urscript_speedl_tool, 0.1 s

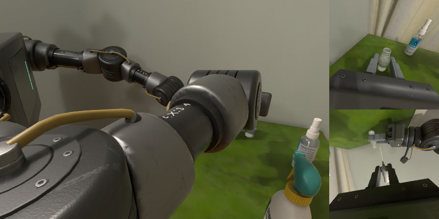R 202 209 490, 41 36 84, -90 0 44, 20. L 272 330 565, 93 24 -27, -28 0 -96, 31. Camera 964, 0 44 90, 100 -1 0

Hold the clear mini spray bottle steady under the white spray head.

speedl(in_tool([0.000, 0.000, 0.000, 0.00, 0.00, 0.00]), a=5) # right
rq_move(217) # right
speedl(in_tool([0.000, 0.000, 0.000, 0.00, 0.00, 0.00]), a=5) # left
rq_move(191) # left
